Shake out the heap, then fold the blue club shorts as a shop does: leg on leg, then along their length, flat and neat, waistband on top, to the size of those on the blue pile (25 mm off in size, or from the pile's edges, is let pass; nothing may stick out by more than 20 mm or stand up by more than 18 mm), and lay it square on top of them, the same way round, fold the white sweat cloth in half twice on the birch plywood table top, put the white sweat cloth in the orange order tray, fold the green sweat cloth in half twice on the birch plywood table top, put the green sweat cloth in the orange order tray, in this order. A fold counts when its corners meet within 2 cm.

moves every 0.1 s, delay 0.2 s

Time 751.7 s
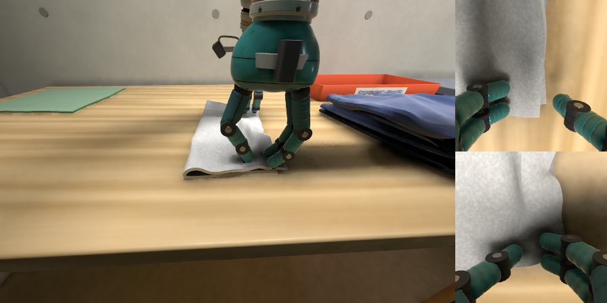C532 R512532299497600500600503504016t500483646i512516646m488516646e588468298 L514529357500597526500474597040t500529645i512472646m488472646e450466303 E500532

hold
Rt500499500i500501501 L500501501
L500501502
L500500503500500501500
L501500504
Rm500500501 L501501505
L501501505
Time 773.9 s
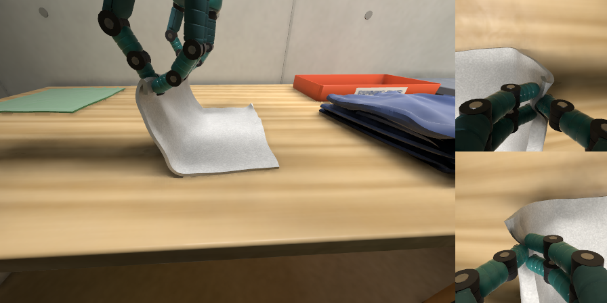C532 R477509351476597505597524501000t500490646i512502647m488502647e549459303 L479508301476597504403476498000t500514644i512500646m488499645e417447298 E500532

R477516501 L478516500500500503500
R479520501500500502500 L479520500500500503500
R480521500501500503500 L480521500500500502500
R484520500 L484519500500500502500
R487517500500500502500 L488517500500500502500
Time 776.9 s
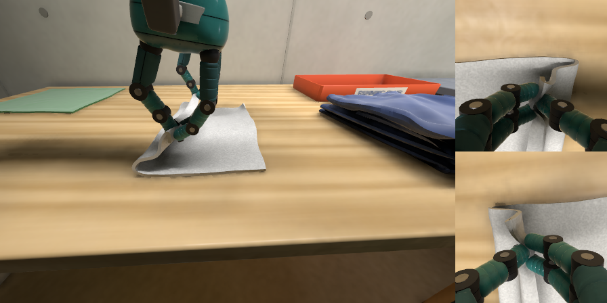C532 R487522352486599506599513501000t500490646i512502647m488502647e554464303 L488522301487599503401487500000t500513644i512500646m488499645e421457301 E500532

R515501500499500498500 L515501500500500498500
R510500500499500498500 L511501500
R508500500 L508501500500500499500
L504501500
hold
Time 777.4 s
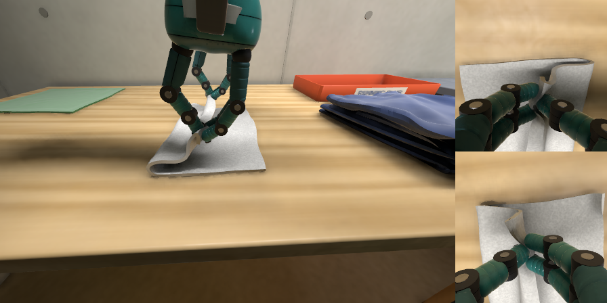C532 R493522351489599505599511501000t500490646i512502647m488501647e559464303 L494523301489599503401489500000t500513644i512500646m488499645e426459302 E500532

hold
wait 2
R502502500500500499500 L502501500
R504503500 L505502500500500499500
R507505501500500499500 L508505500
R510506501501500499500 L510506501500500499500
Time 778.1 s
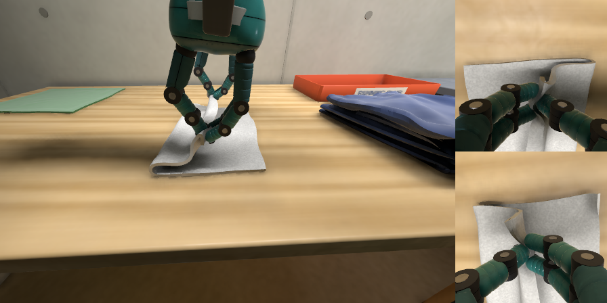C532 R494523351490599505599510501000t500490646i512502647m488501647e560464303 L496523301490599503401490500000t500513644i512500646m488499645e427459302 E500532

R511507500500500498500 L510506501500500499500
R510507500 L510506500
R510508501500500499500 L510507500500500499500e508501501
R510508501501500499500 L510507501500500498500
R508506500 L509505501
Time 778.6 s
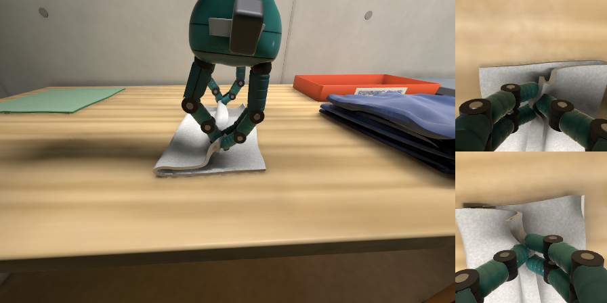C532 R500527352492600505600508501000t500490646i512502647m488501647e563466303 L501527301491600503400491500000t500513644i512500646m488499645e432461303 E500532

R505504500500500499500 L506504500
R502502500
hold
L500500500
hold
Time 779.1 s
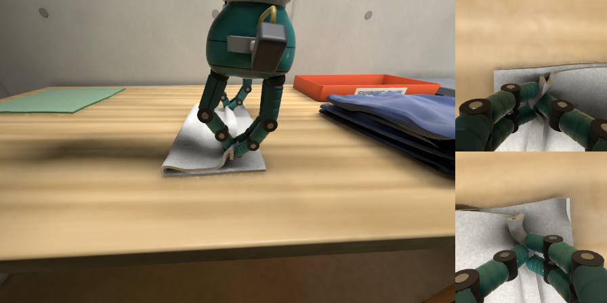C532 R502529352493600506600507501000t500490646i512502647m488501647e565467303 L504529301493600503400493500000t500513644i512500646m488499645e434462303 E500532

hold
R502500500 L502500500
R504501501 L503501500
R506501501500501499500 L505501501501500499500
R507501501 L507502501
R507501501 L507502501500500499500
R508502501499500499500 L507502501
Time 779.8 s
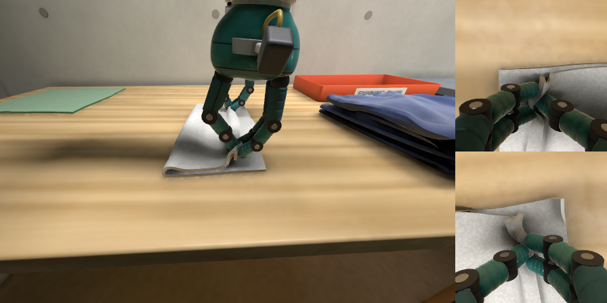C532 R505529352494600506600506500000t500490646i512502647m488501647e567467303 L507529302494600504400494500000t500513644i512500646m488499645e436463303 E500532

R508501501 L508501501
R507501501 L507501500500501499500
R506501501 L506501500
R504501500 L504502500
R502500500
